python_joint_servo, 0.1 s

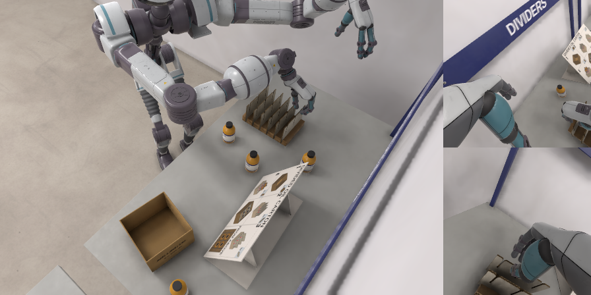R joints 118 -10 -88 88 48 -82 76, 628 424 148, 4 2 -100, 91 40 5, 14, tips 21 41 154, 34 75 154, 9 75 155. L joints 90 70 -9 100 73 -106 13, 632 576 439, 0 0 -100, -100 0 0, 119, tips 21 13 152, 30 -130 154, 6 -130 154. Torso joints 374. Base. Camera 1317 -330 1213, -51 27 -82, 46 89 1
right.servo_j([2.053, -0.182, -1.532, 1.531, 0.830, -1.429, 1.327])
right.gripper.move(0.014)
right.move_thumb(0.021, 0.041, 0.154)
right.move_index(0.034, 0.075, 0.154)
right.move_middle(0.009, 0.075, 0.155)
left.servo_j([1.567, 1.220, -0.151, 1.746, 1.279, -1.853, 0.225])
left.gripper.move(0.119)
left.move_thumb(0.021, 0.013, 0.152)
left.move_index(0.030, -0.130, 0.154)
left.move_middle(0.006, -0.130, 0.154)
torso.move(0.374)
base.move(0.000, 0.000, 0.000)

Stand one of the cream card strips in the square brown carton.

right.servo_j([2.037, -0.179, -1.553, 1.530, 0.813, -1.412, 1.337])
right.gripper.move(0.015)
right.move_thumb(0.021, 0.040, 0.153)
right.move_index(0.034, 0.076, 0.155)
left.servo_j([1.559, 1.222, -0.148, 1.748, 1.280, -1.849, 0.226])
torso.move(0.375)
